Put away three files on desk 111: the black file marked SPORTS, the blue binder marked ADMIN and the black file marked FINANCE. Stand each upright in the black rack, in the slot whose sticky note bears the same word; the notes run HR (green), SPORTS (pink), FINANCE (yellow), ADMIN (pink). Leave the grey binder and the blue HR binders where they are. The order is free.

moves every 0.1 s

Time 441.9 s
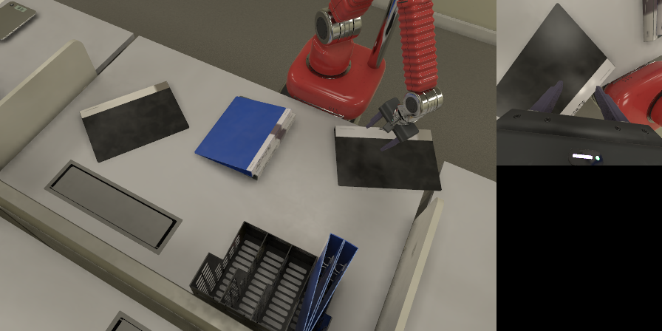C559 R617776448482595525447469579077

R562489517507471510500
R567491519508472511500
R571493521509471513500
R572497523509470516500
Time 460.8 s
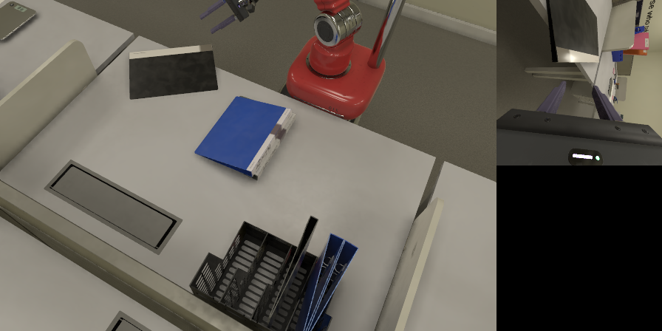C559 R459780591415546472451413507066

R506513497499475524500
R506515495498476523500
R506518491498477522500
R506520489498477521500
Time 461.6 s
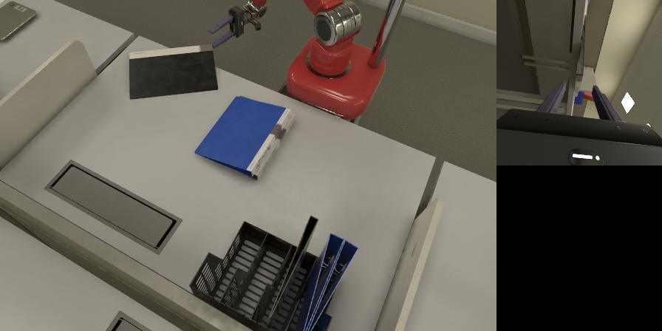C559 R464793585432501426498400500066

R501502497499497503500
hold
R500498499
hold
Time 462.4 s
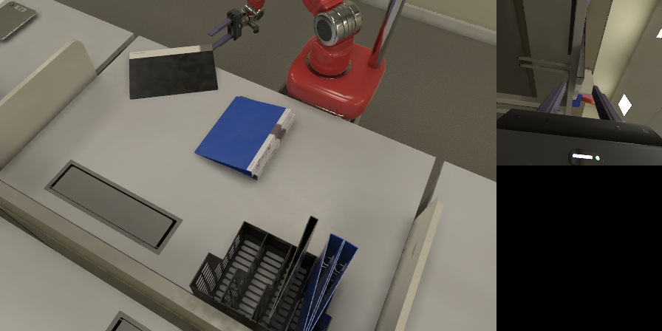C559 R461793581433500425500400500063

R478498476
R477498474
R479498476
R481498479
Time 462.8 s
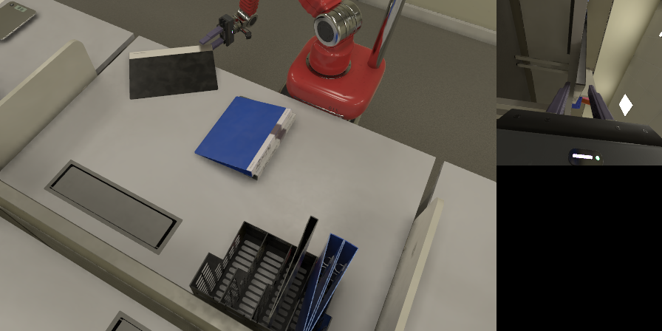C559 R453793571433500426500400500045

R483498482
R487499486
R491499490
hold
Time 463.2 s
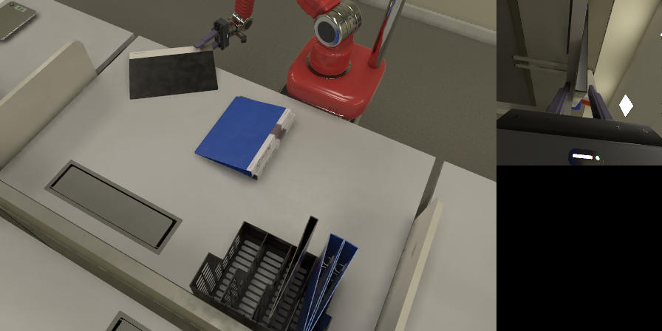C559 R448793566433500426500400500045

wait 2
R500498500500500500460
R500498500500500500460
R500498500500500500460
R500499500
hold
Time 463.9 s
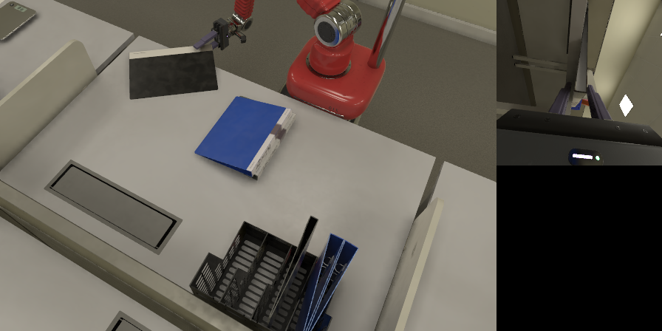C559 R448793566433500426500400500035

R500499500500500500464
hold
hold
R500495500
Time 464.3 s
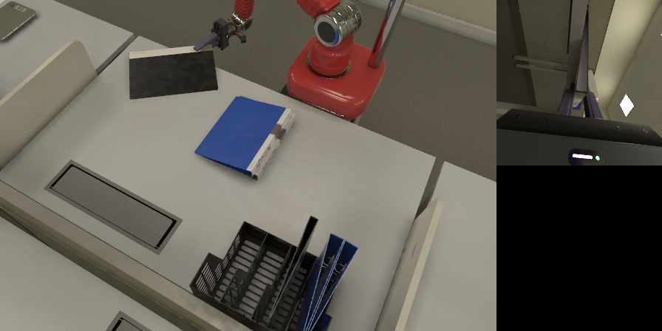C559 R448793566433500426500400500021

R500489500
R500480500
R500472500
R500470499
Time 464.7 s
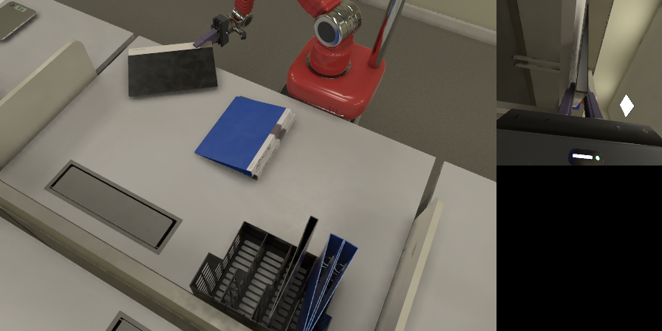C559 R448787566432501426499400499021

R500475500
R500484499
R500492500
hold
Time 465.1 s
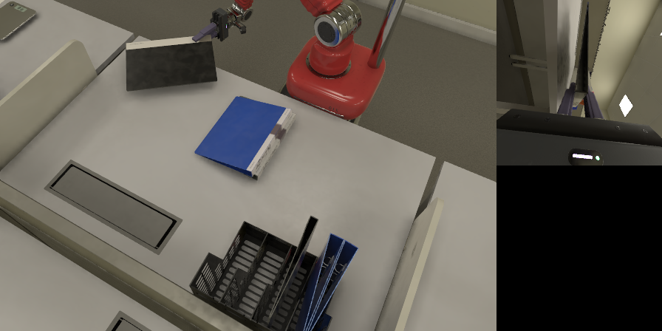C559 R448781566433501426499400499021

hold
R498488493499500499500
R495477482500500497500
R492465464502499493500
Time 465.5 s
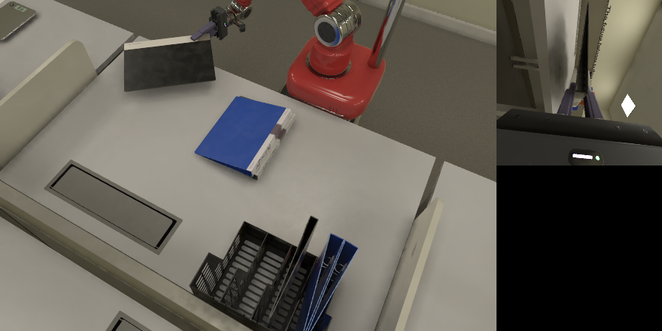C559 R447776561432504426496400499021

R491459450503498489500
R491458438503498487500
R494461433503499487500
R498465429503500487500
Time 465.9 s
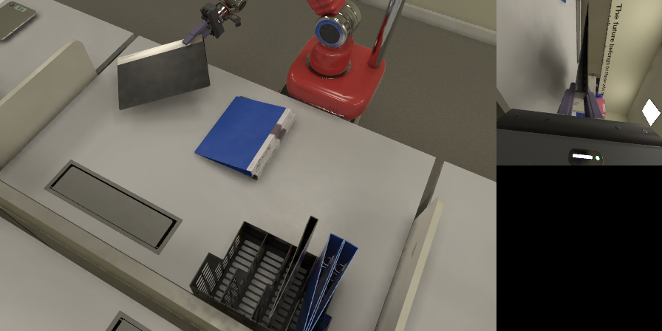C559 R444761537435522427476403492021

R501468428503501486500
R504470428502503487500
R507470428501504488500
R510469428500504490500
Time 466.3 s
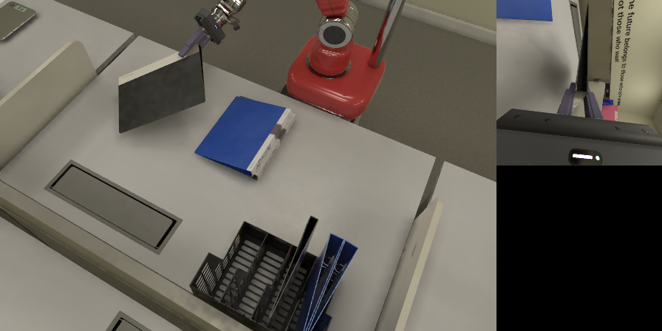C559 R446750508437538432458410489021

R513468428498504491500
R516467430497504492500
R519466431496504492500
R521464432495503493500
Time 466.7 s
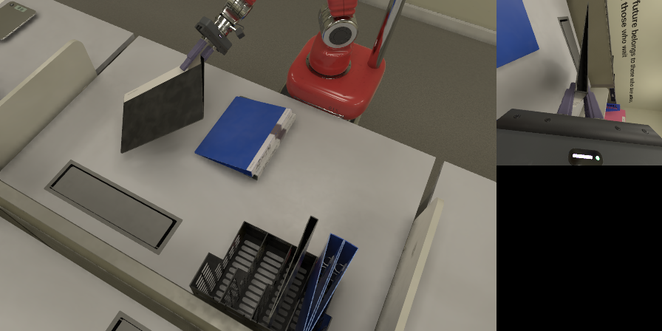C559 R454738481438545436446416494021

R524463432494503494500
R527462434493503494500
R531461436492503493500
R534459438492503493500
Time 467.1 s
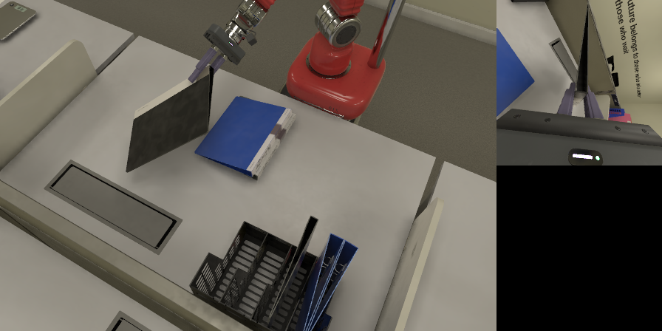C559 R465724455438547437437422504021

R537459440491503493500
R540460441490503491500
R542461443490503490500
R545461444491504488500
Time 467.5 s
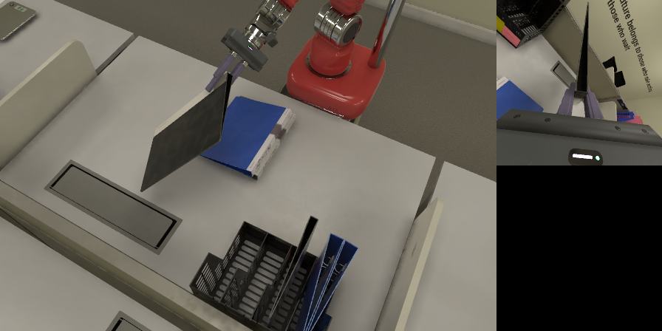C559 R479711435440549436429431514021

R548463446491504486500
R551466447491504484500
R552468447491505483500
R554470447493506481500
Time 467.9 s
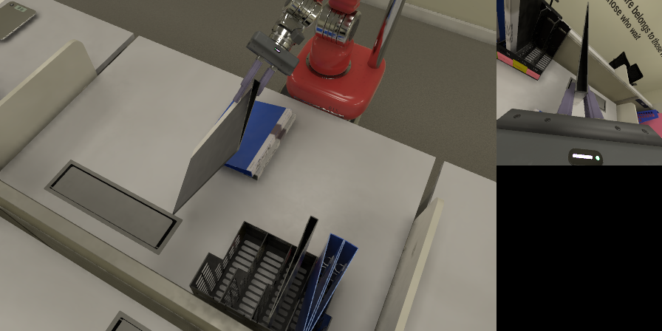C559 R500698415447556436417451526021

R556473447494507479500
R557478446496507478500
R555482445497507478500
R552487443499508478500
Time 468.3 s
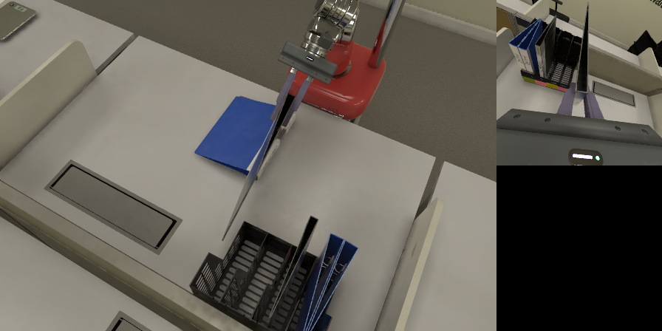C559 R523690395458569440410478538021

R546491443500508480500
R533496452500506485500
R518498465499503490500
R506499480499502495500
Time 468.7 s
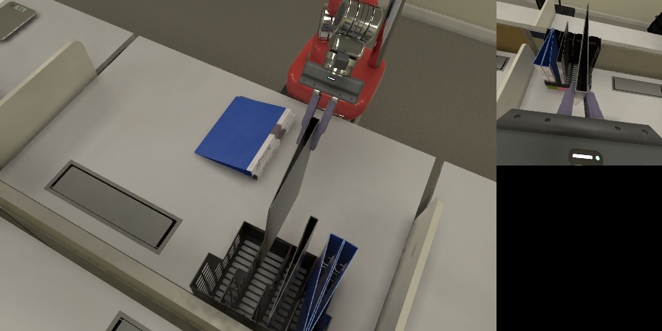C559 R539689376471578445411499546021

R501499489
hold
hold
R499498500499500500500
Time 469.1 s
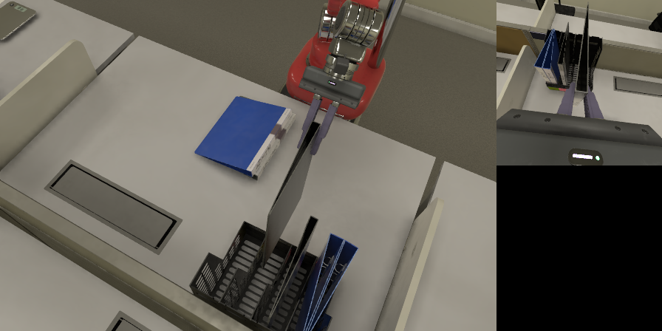C559 R539689374471579445412499547021

hold
hold
R495497491
R490497479
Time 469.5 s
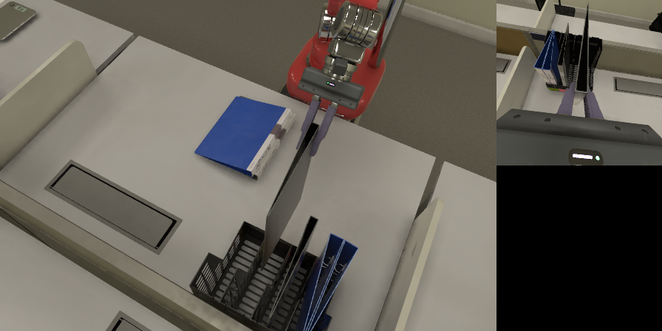C559 R537689372471579445412500547021

R482498463
R477498454
R473501449
R475503451
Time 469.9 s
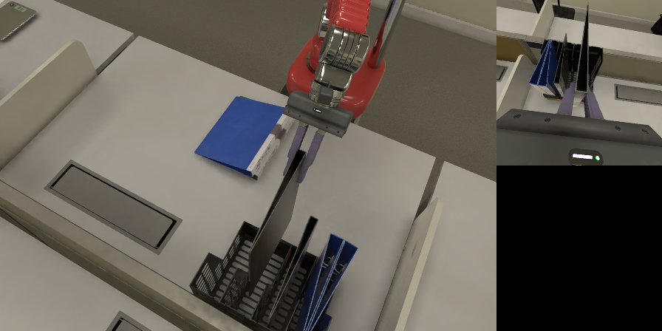C559 R529689354472579446412500547021

R479508460
R485512471
R492517484
R497522494
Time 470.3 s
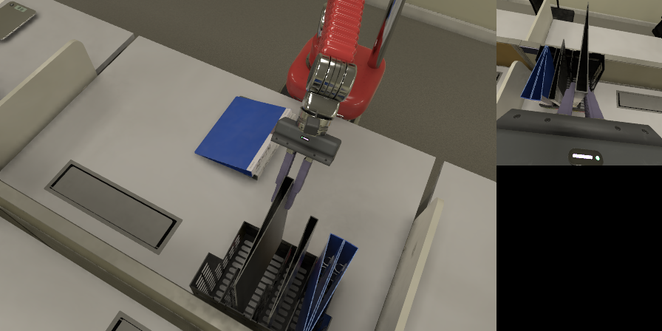C559 R524696343471579445412500547021

R500530500
R500538501
R501545501
R501548501
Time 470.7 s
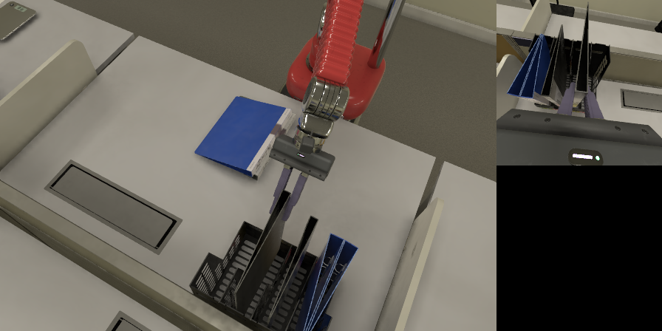C559 R524712343471578445412500547021

R501544501
R500536501
R501522501
R500511501
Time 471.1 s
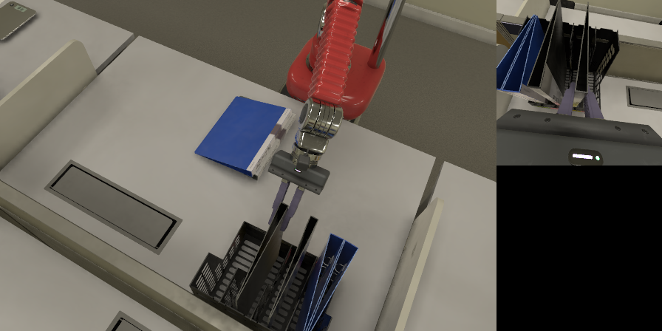C559 R524726343471578445412500547021

R501502501
R500500501
hold
hold
R500501501501501500514
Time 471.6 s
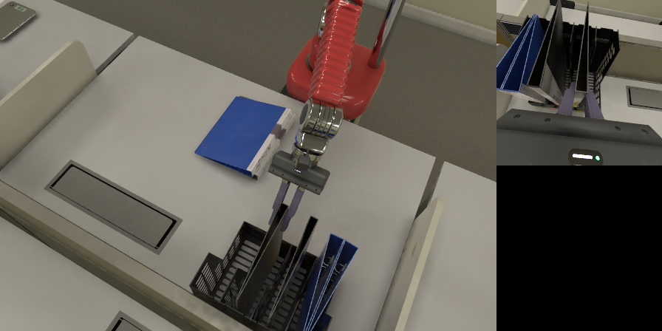C559 R524726343471578445412500547021

R500501501501501500508
hold
hold
hold
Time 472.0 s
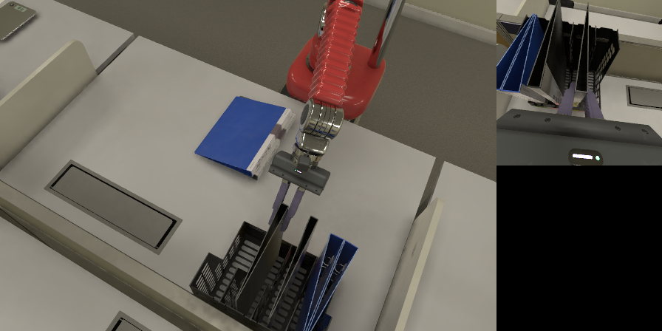C559 R524727343471579446412500547025

R500499500
R501495502500500500509
R503491505
R506483511
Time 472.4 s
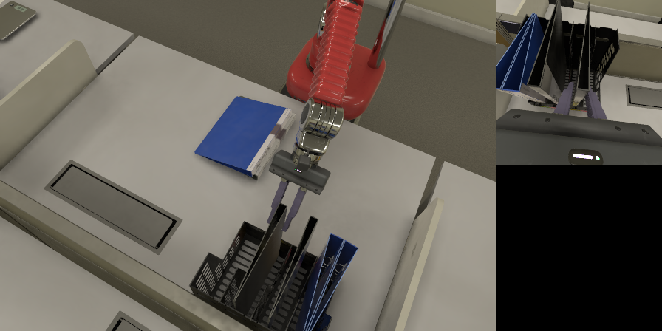C559 R524726344471579446412500547029

R510473517
R512466526500501498500
R513464535500504495500
R508475546499511489540
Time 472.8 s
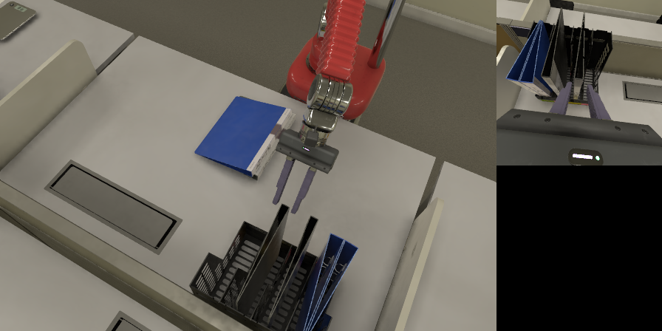C559 R528714354472579446413502549038

R502493559499522480540
R495513569499532472540
R491525574499539469540
R488533576500542470540
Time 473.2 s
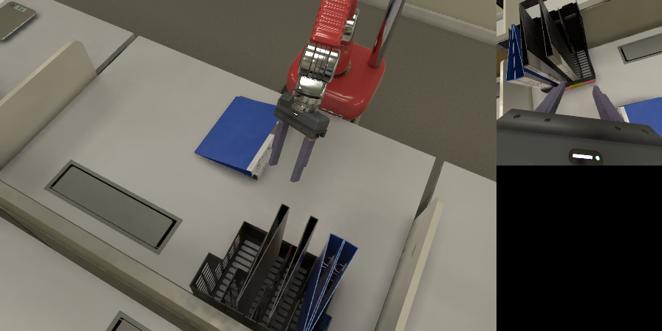C559 R527717379479586454443528577073

R487536577502543472540
R487537577503543475540
R487538577504543478537
R488539577506542479500
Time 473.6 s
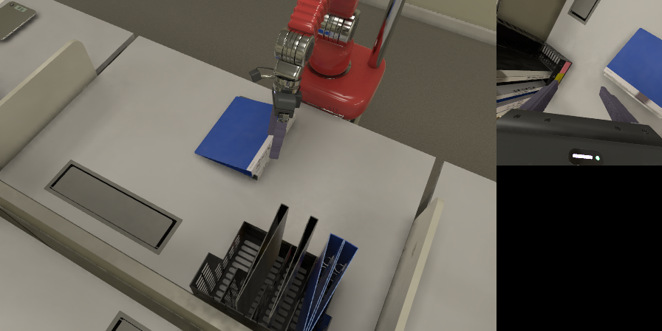C559 R522731409487593466507535593109

R489539577507541480500
R491538577508542481500
R492538578508543481500
R494538577509545480500
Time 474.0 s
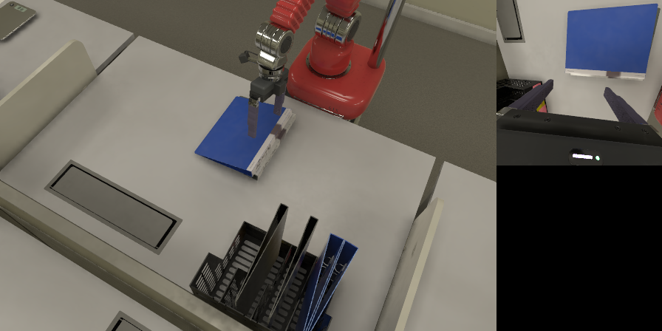C559 R518747439497598480564517575128

R496537575509547480500
R497535572509549481500
R498533569508550482500
R498532565508550484500
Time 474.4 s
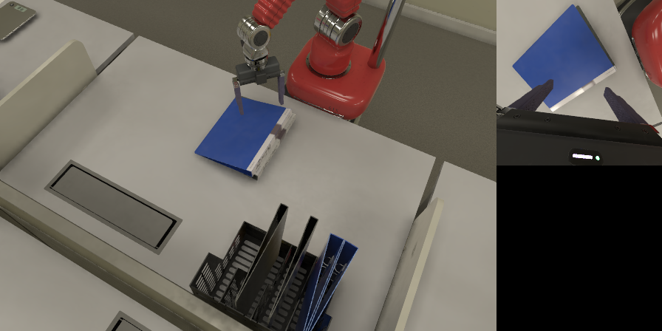C559 R516761468513598487598490519128

R498534562509549486500
R497531552509542489500
R498526537507530492500
R499517522505518496500
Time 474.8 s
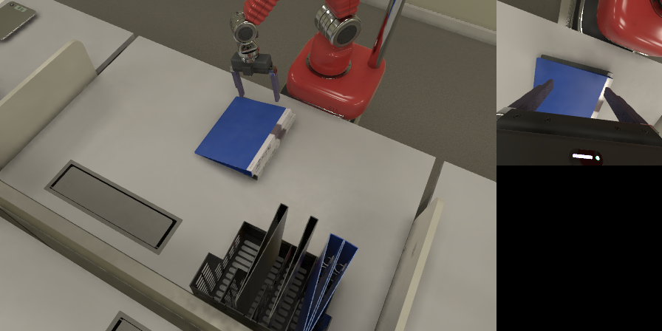C559 R516773488522597486589475462128

R499509512504509499500
R500503506502504500500
R500500502501501500500
hold
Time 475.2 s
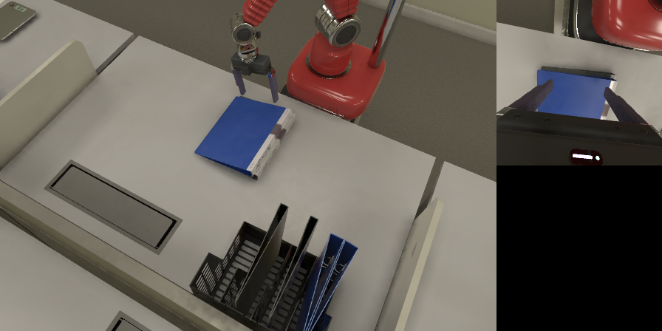C559 R516776491522597487585475454128

hold
hold
R501506498
R502514496501500501500
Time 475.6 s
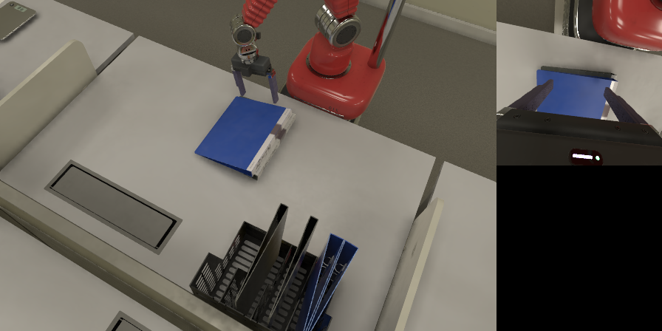C559 R516778490522597488585475454128

R503523496
R502526497501500502500
R499524500
R494517505
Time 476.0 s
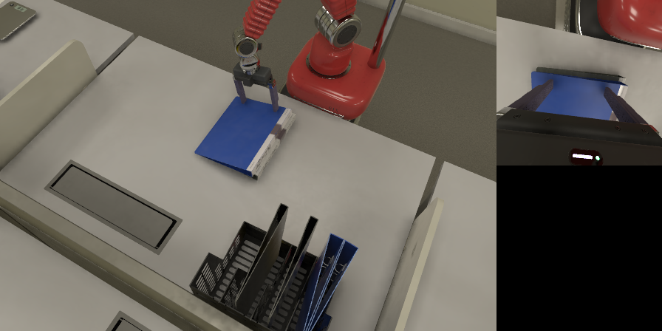C559 R516787489521597489585477454128

R483509514500500501500
R472508523501500503500
R463508531502500505500
R459508536503500506500
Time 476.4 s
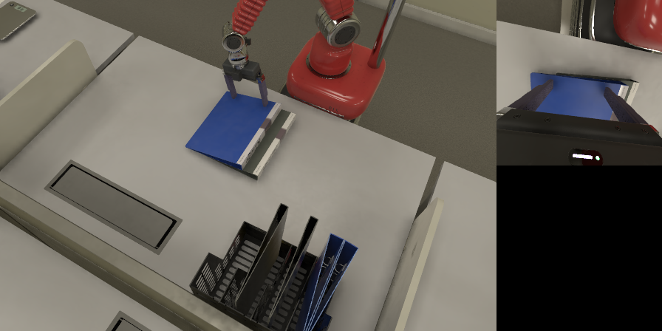C559 R505788498520597489586477454128

R457508538503500506500
R456508539504500506500
R456509539504500506500
R456509538504500506500
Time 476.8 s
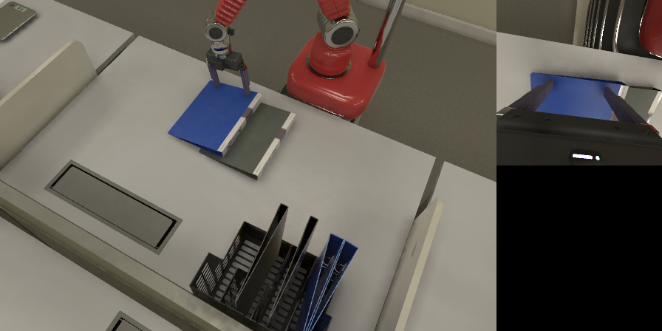C559 R488790513516598491586481453128

R456510538503500506500
R456512538504499507500
R456513538504497506500
R456514537503494506500
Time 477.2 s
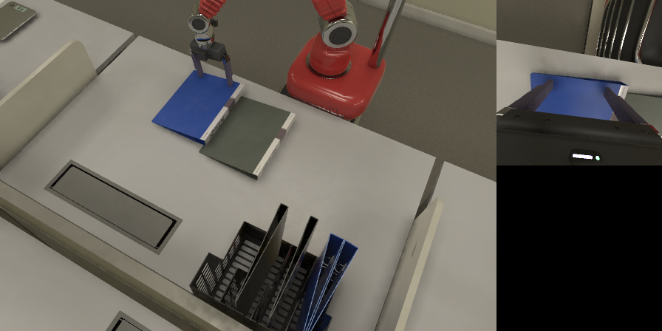C559 R470792527512599494588486455127

R455514537502490505500
R500500499500500501500
hold
hold
